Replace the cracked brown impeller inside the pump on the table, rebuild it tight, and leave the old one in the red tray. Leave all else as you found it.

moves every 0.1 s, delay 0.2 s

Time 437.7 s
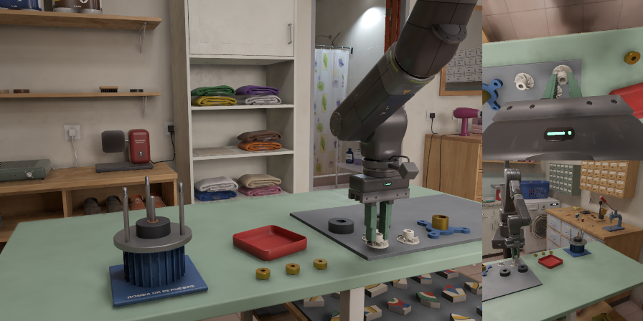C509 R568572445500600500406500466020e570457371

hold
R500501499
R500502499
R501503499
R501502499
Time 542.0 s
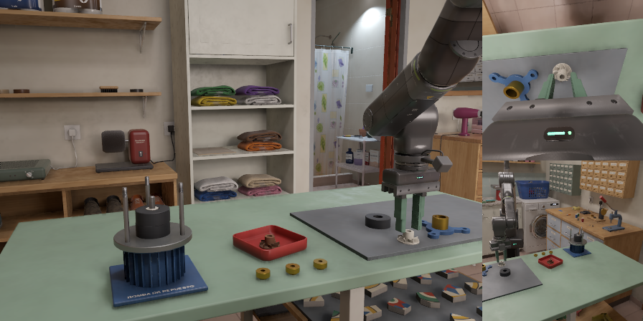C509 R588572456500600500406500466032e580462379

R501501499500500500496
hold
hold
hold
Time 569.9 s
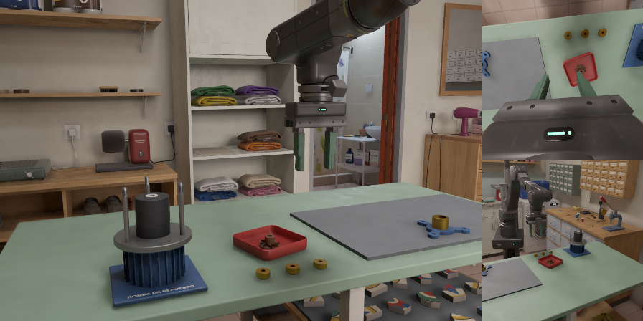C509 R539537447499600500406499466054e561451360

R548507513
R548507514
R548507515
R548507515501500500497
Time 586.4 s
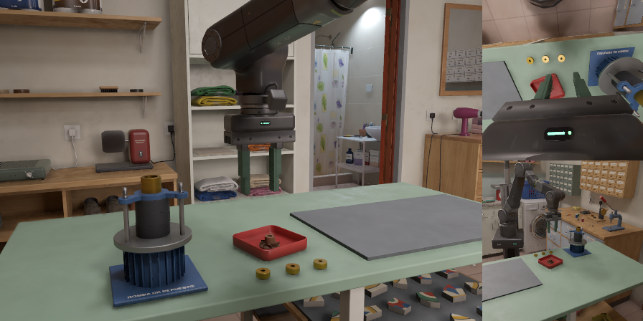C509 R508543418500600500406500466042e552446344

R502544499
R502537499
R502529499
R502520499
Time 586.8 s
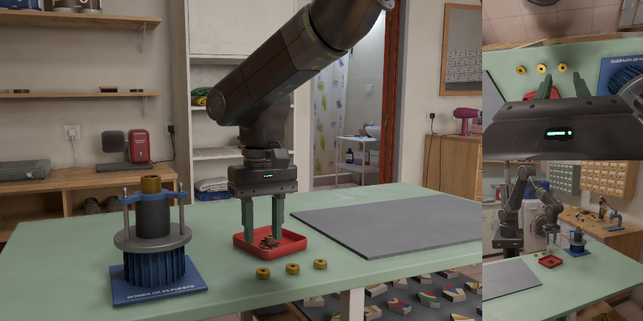C509 R509566418500600500406500466042e546452352

R501513499
R501507499
hold
hold
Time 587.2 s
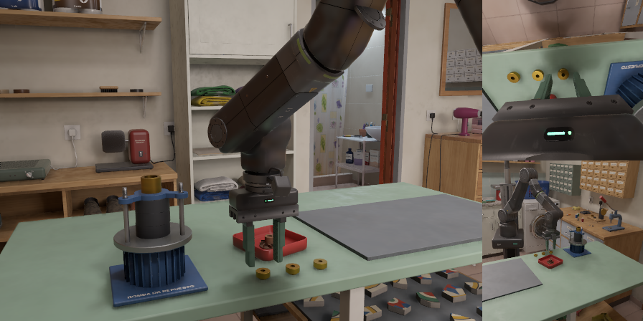C509 R509573418500600500406500466042e543455355

R501500499500500500503
R501505499
R500510499500500500495
R500512499
R500511500
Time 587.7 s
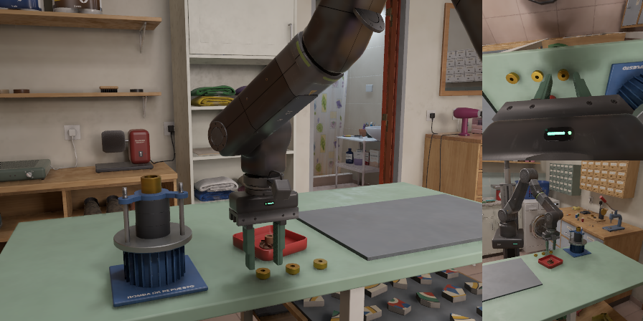C509 R509575418500600500406500466042e542456356

R500506500
R501501499
hold
R501499499
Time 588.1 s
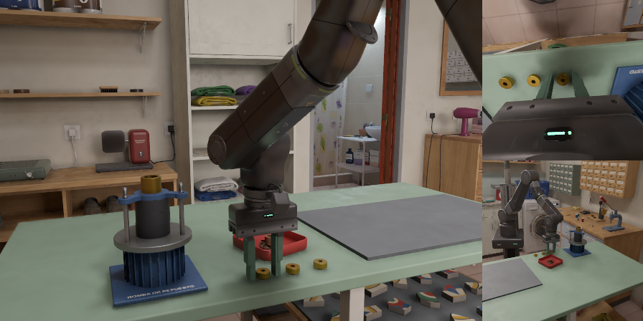C509 R509579418500600500406500466037e541458357

hold
hold
hold
R501499499500500500494
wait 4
R501499499500500501494
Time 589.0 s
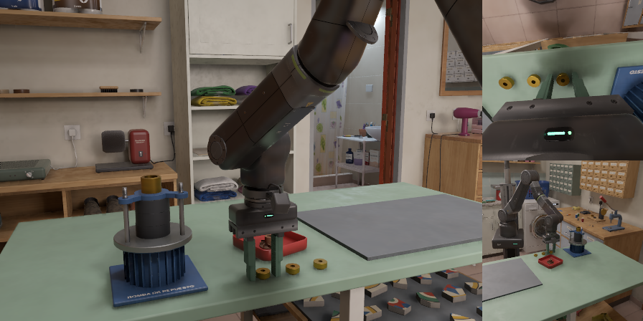C509 R509579418500600500406500466031e541458357

hold
R501499499500500500494
hold
R500499500500500500494
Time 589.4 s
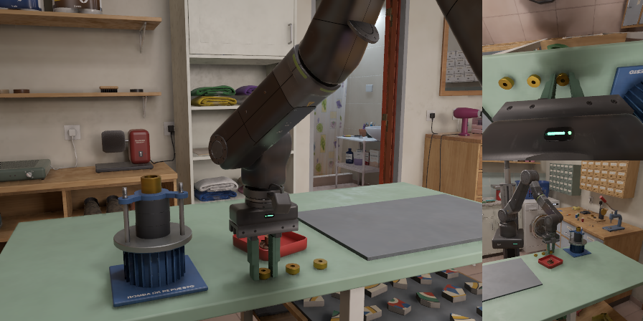C509 R509579418500600499406499466024e541458357

hold
R501499499
hold
hold
hold
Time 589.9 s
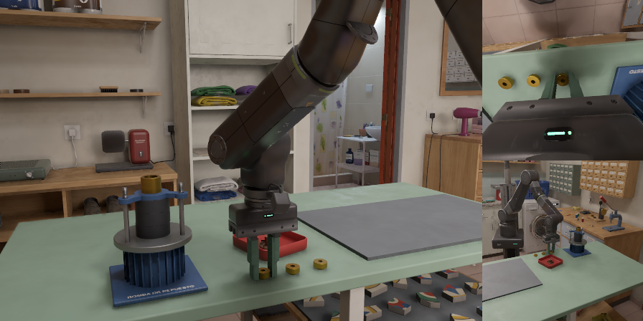C509 R509579418500600499406500466023e541458357

R501493499
R501486499
R500478499
R500471499
R500463499
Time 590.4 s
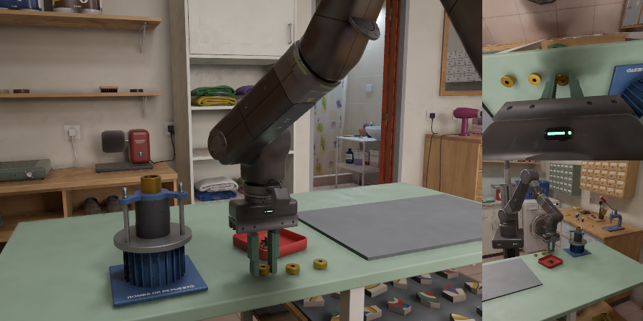C509 R509575418500600499406500466023e543455355

R500457499
R501456499
R502456500
R501457500
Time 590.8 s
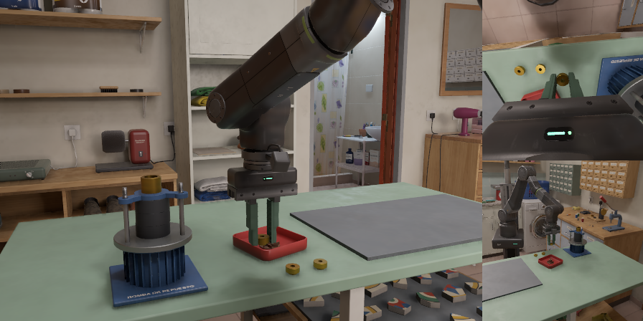C509 R509558418500600500406499466023e549449349

R499458499
R491461498
R483464497
R473471496
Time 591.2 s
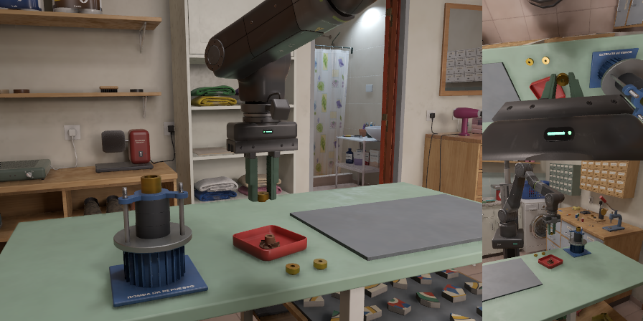C509 R508539418500600500406499466023e552445344

R466479495
R462488496
R461495496
R462498496
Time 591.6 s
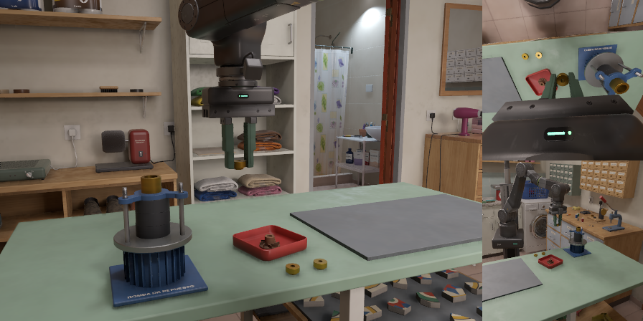C509 R497529416500600499406500466023e549447343

R466499496
R474504497
R482510497
R491511498
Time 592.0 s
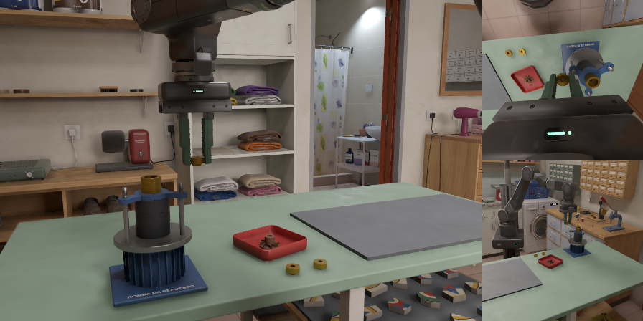C509 R478528415500600499406500466023e537454346

R498508499
R501503499
hold
R501499499
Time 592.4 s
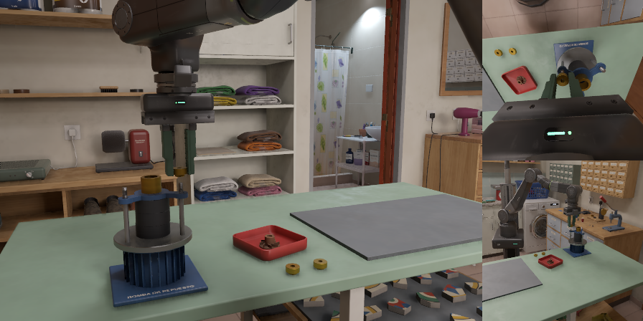C509 R475532414500600499406500466023e535455346

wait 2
R501501499
R501503498
R501503498
R501501499
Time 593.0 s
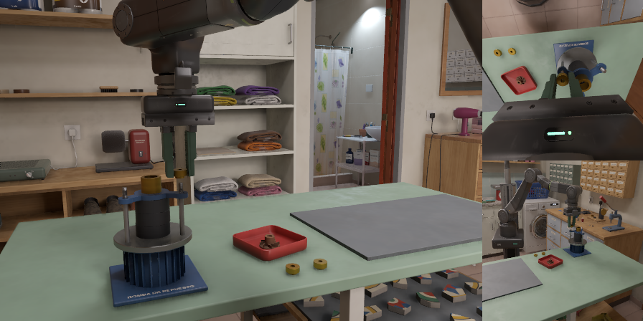C509 R475533414500600499406500466023e535455346

R501502499
R501503499
R501503499
R501502499
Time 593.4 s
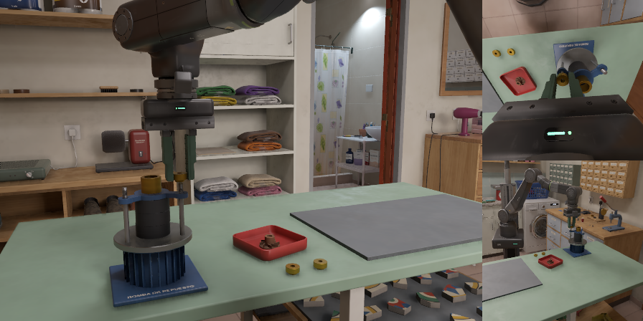C509 R475534414500600499406500466023e535456346

R501502499
R501502499
R500502499
R500502499
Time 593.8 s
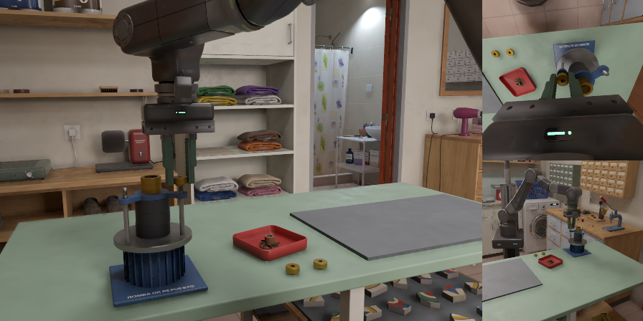C509 R475536414500600499406500466023e534456347

R501503499
R501498499
hold
hold
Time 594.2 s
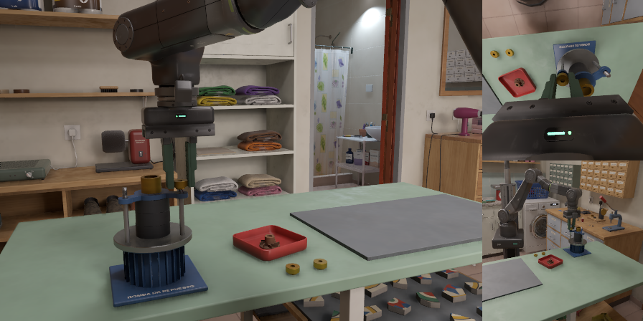C509 R475537414500600499406500466023e534456347

hold
R500496499
hold
R500499499500502500500
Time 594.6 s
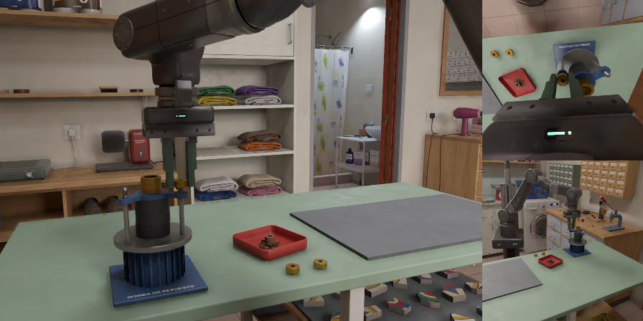C509 R475536414500600499406500466023e534456347

R500500499500509500500
R500500499501516501500
R500501499501518501500
R500500499500519500500
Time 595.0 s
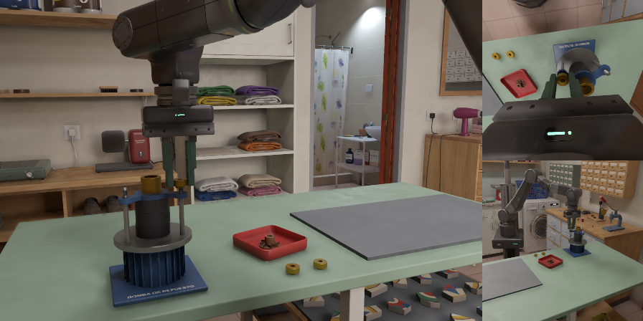C509 R475536414500600499404500472023e534456347

R500500499500519500500
R500500499500518501500
R500500499500518501500
R500500499500519500500
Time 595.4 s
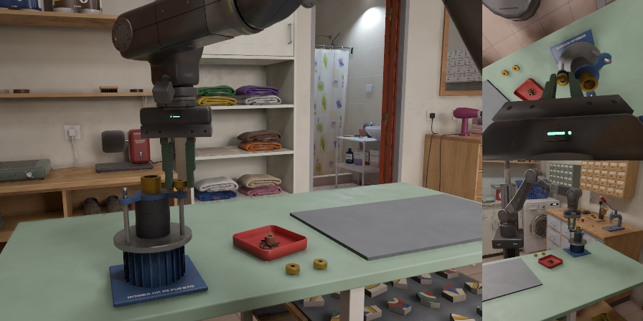C509 R475537414500600500400500503023e534456347

R500500499500519500500
R500500499500518501500
R500501499500518500500
R500501499500518500500
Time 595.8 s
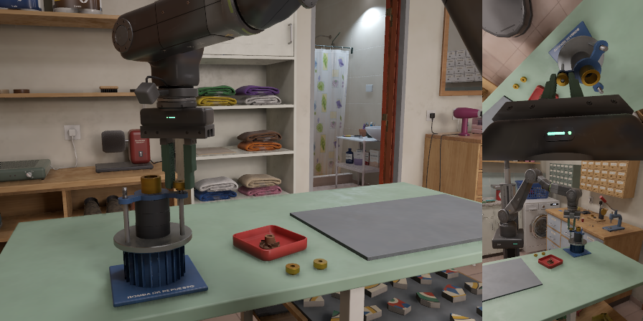C509 R475537414500600500405500532023e534456347

R500500499500518501500
R500500499500519500500
R500500499500519500500
R500500499500518501500
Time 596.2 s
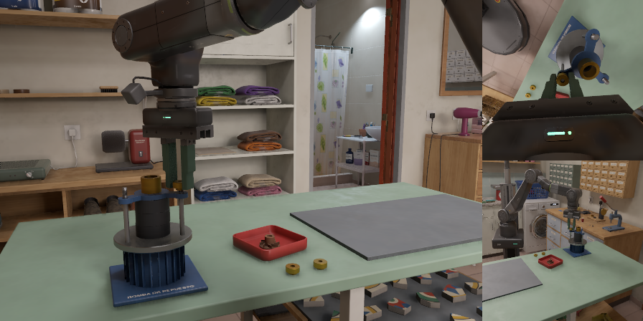C509 R474537414500600500416500554023e534456347

R500500499500518500500
R500500499500519500500
R500500499500519501500
R500500499500518501500
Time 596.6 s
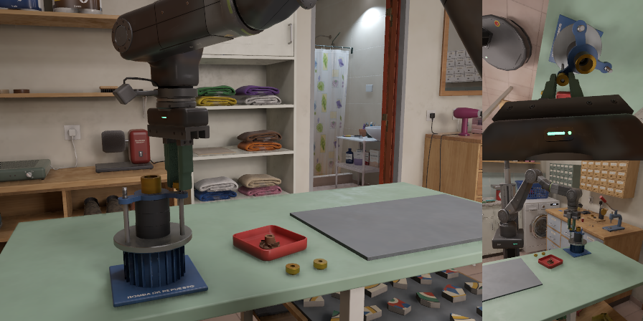C509 R474537414500600500437500578023e534456347

R500500499500518500500
R500500499500518500500
R500500499500518501500
R500500499500519501500
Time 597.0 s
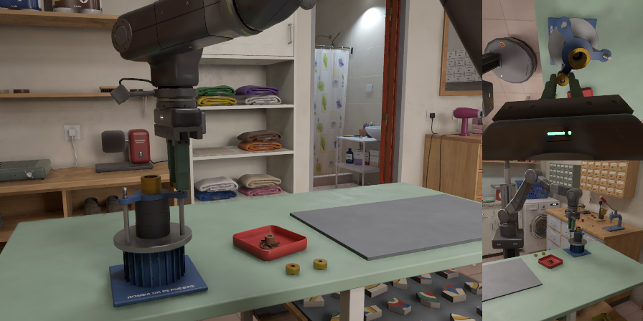C509 R474537414500600500462500592023e534457347

R500500499500519500500
R500499499500518500500
R500500499500518501500
R500500499500518500500
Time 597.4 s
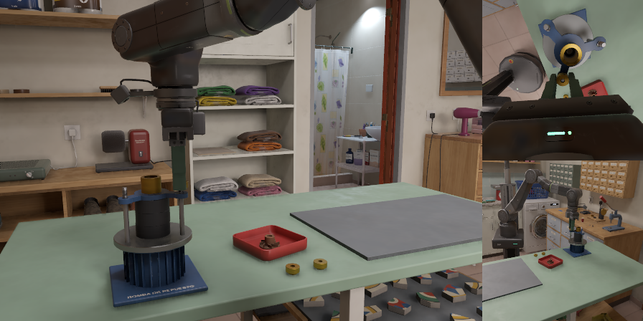C509 R474537414500600500489500599023e534457347

R500500499500518500500
R500499499500516501500
R501499499500509501500
hold
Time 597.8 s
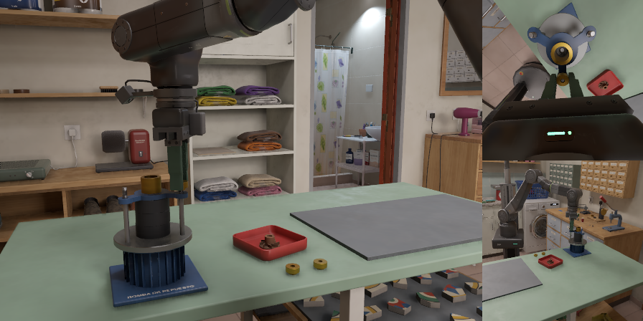C509 R474537415500600500514500599023e534457347

hold
R500500498500500500514
R500500498500500500510
hold
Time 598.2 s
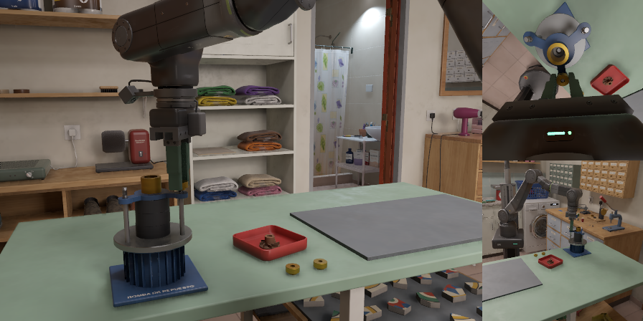C509 R474537415500600500522500598023e534457347

hold
R501499499
hold
R502498499501499501500
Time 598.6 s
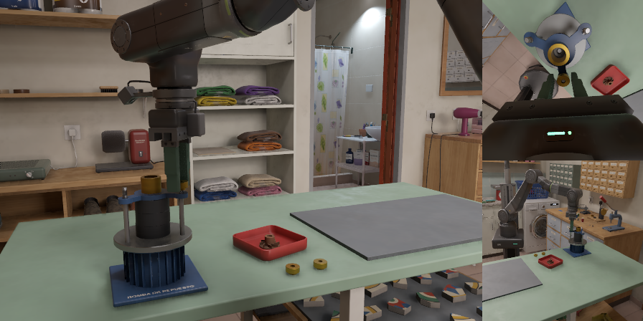C509 R474538414501600500522500598033e533457347

R502499498501494501500
R502499498500485500500
R501499499500470500500
R501499499500458500500
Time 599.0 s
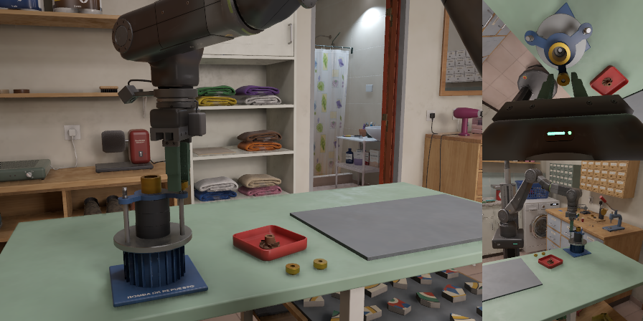C509 R474537414500600500515500599033e534456347

R502499499500454500500
R501499499500453500500
R501500499500453500500
R501500499500454500500
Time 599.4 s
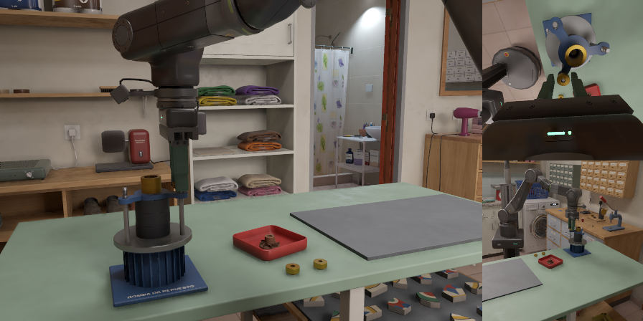C509 R475537414500600500461500592033e534456347

R501499499500454500500
R501499499500453500500
R501499499500453500500
R501499499500454500500
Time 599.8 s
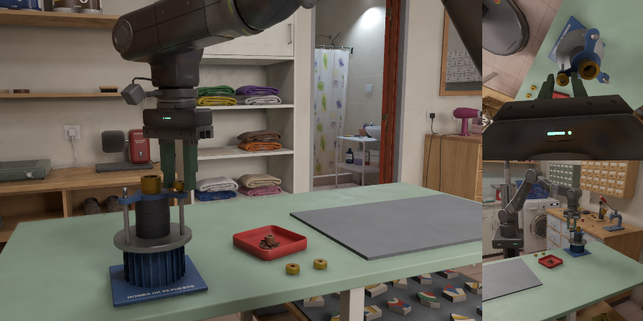C509 R474537414500600500406500535033e534456347

R501499499500454501500
R501499499500453501500
R501499499500453500500
R501499499500460500500
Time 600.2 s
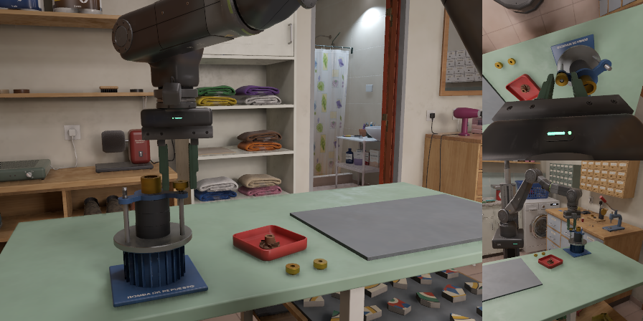C509 R474538414499600500406499465033e534456347

R501499500500478500500
R501499500501493500500
hold
hold
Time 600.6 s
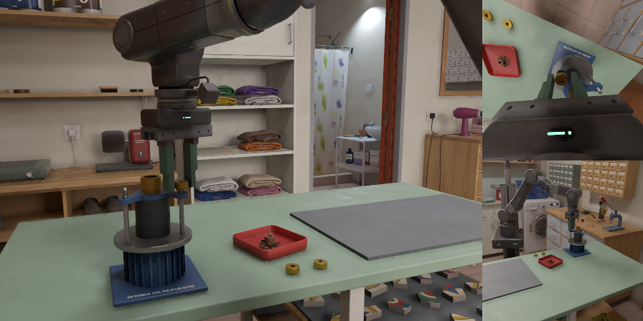C509 R474538414500600499433499426033e534456347

R502499499500501500496
hold
R502499500
hold
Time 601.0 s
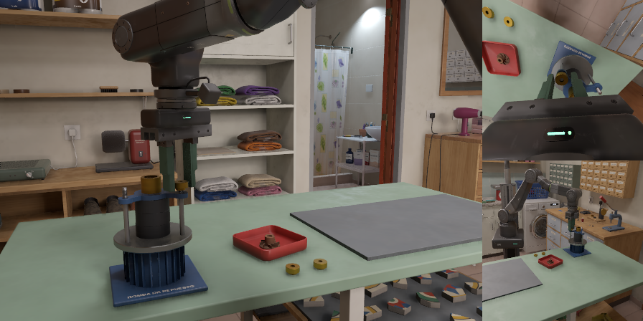C509 R474538414500600500433500426033e534456347

R501499499500500500496
hold
R501499499500500500496
hold
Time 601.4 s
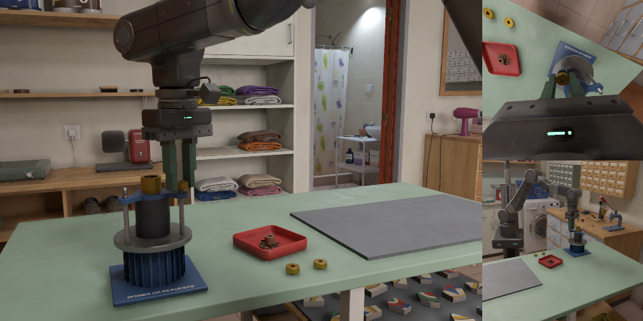C509 R475538415500600500433500426025e534456347

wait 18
R501499499500503500500
R501499499500509500500
R501499499500514500500
R501499499500515500500
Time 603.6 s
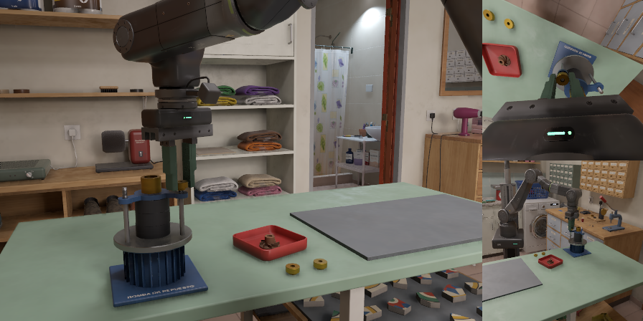C509 R475538415500600500430500429025e534456347

R501499499500515500500
R501499499500515500500
R501499499500515500500
R501499499500515500500
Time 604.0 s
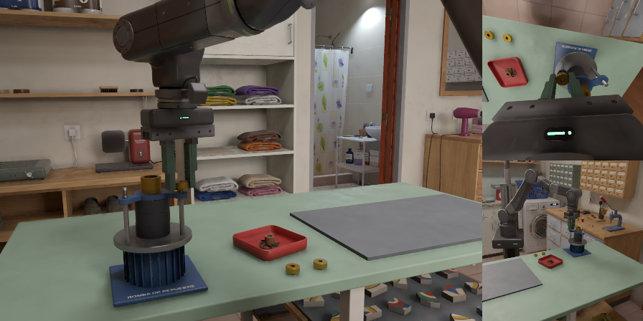C509 R475538415500600500414500449025e534456347

R501499499500515500500
R501499499500515500500
R501499499500515500500
R501499499500515500500
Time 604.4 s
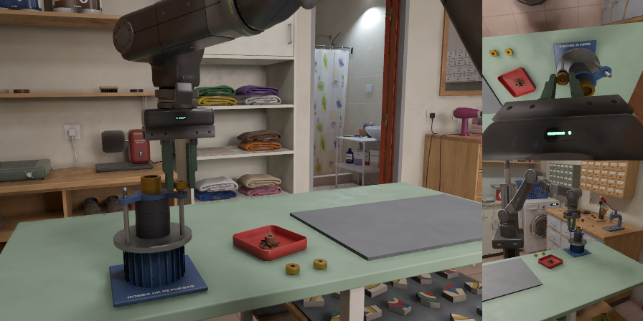C509 R475538415500600500404500471025e534456347

R501499499500514500500
R501499499500514500500
R501499499500515500500
R501499499500515500500
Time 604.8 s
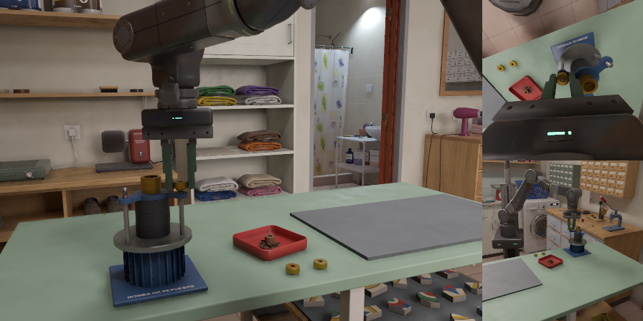C509 R475538415500600500400500490025e534456347

R501499499500515500500
R501499499500515500500
R501499499500511500500
R501499499500505500500
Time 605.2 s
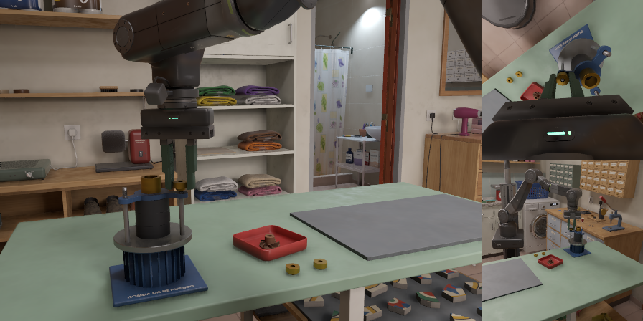C509 R475538415500600500401500517025e534456347

hold
hold
R501499499500507500500
R501499499500519500500
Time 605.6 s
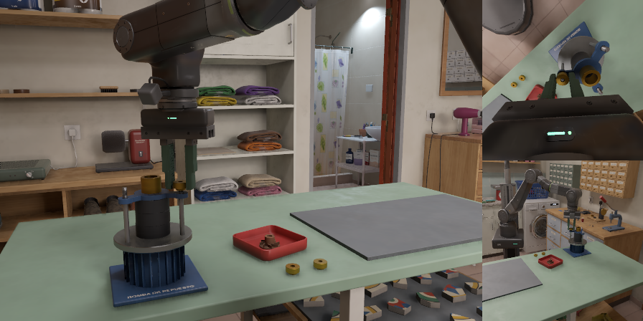C509 R475538415500600500402500521025e534456347

R501499499500527500500
R501499499500530500500
R501499499500530500500
R501499499500530500500
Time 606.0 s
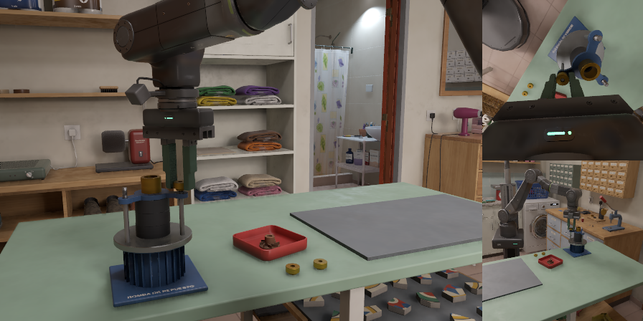C509 R475538415500600500417500555025e534456347

R501499499500530500500
R501499499500530500500
R501499499500530500500
R501499499500530500500
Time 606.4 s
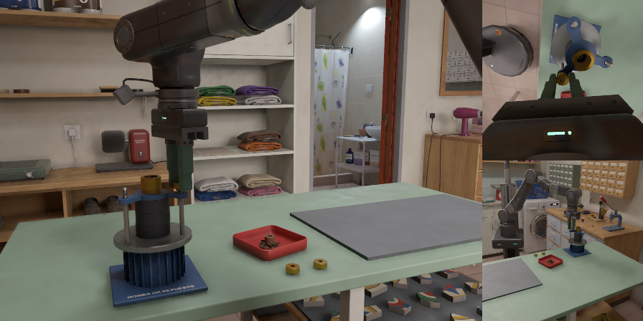C509 R475538415500600500450500587025e534456347

R501499499500530500500
R501499499500530500500
R501499499500523500500
R501499499500510500500
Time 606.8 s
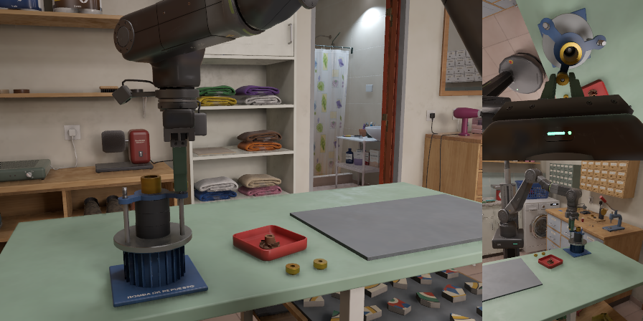C509 R475538415500600500495500600025e534456347

hold
hold
R501499499500500500514
hold
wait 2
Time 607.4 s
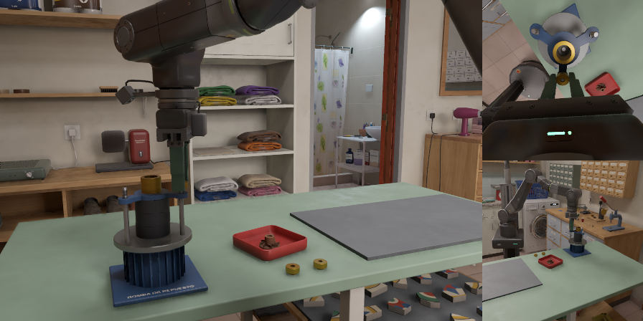C509 R475538415500600500504500600025e534456347

hold
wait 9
R501499499500493500500
R501499499500481500500
R501499499500473500500
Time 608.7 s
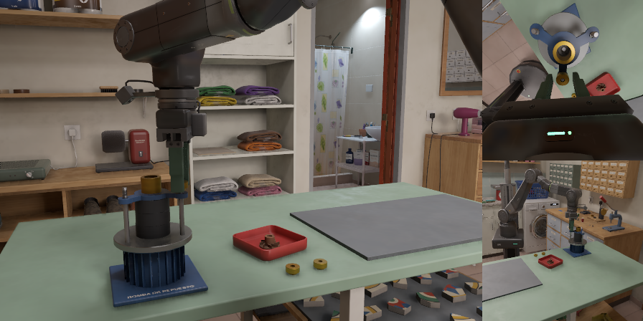C509 R475538415500600500502500600039e534456347

R501499499500470501500
R501499499500470501500
R501499499500470500500
R501499499500470500500
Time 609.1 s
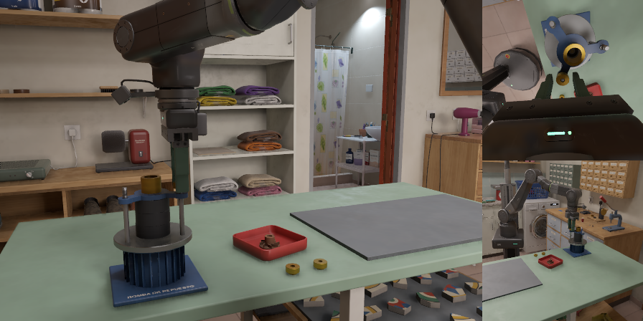C509 R475538415499600500462500592039e534456347

R501499499500470500500
R502499499501470500500
R501499499501470500500
R501499499500470500500
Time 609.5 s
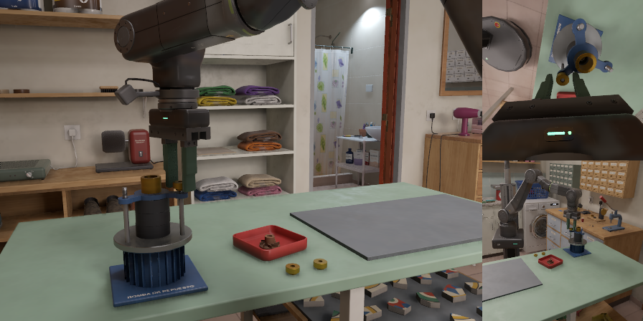C509 R475538415500600500424500565039e534456347

R501499500500471500500
R501499500500471500500
R501499499500470500500
R501499498500470500500
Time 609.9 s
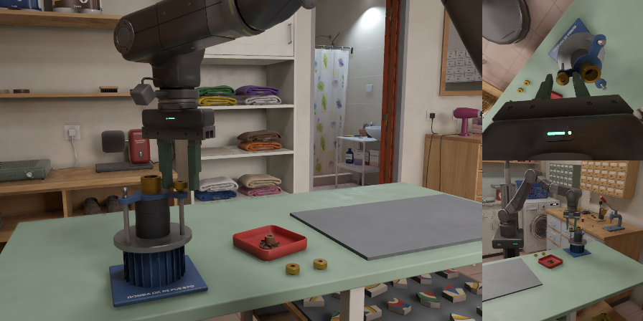C509 R475538415500600500403500525039e534456347

R501499498500470500500
R501499499500470500500
R501499500500470500500
R501499499500470500500
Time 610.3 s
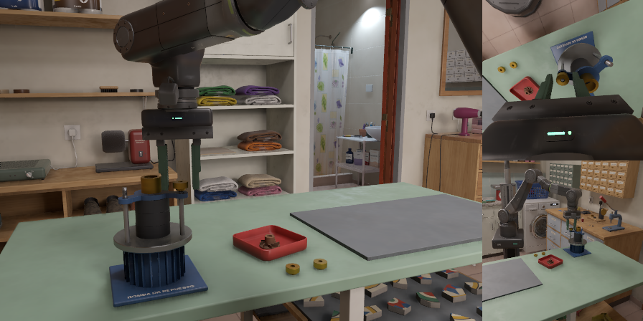C509 R475538415500600500402500478039e534456347

R501499499500471500500
R501499499500471500500
R501499499500470500500
R501499499500470501500
